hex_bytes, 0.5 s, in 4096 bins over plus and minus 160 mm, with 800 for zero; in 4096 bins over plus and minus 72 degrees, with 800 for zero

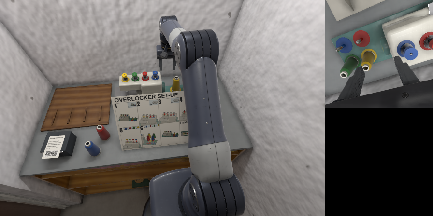R 28 560 673, 0 100 0, -100 0 -6, 58. Base. Head -7 54. Camera 817, 0 81 59, 100 0 0

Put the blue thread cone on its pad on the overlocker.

BB2C5765C7F980181C788800800800800800
